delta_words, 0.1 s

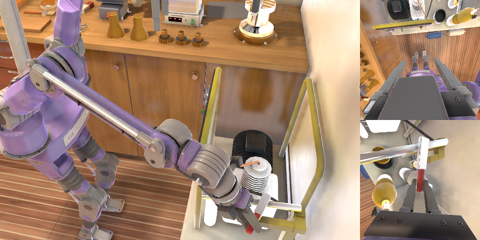R 175 728 380, 49 86 -11, 74 -48 -47, 18. L -51 390 800, 0 100 0, -20 0 -98, 80. Camera 1677, 0 69 72, 100 0 0

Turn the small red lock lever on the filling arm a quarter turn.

R left 13 up 1 away 13 tipaway 10 cw 17 tipright 2 close 10 L right 0
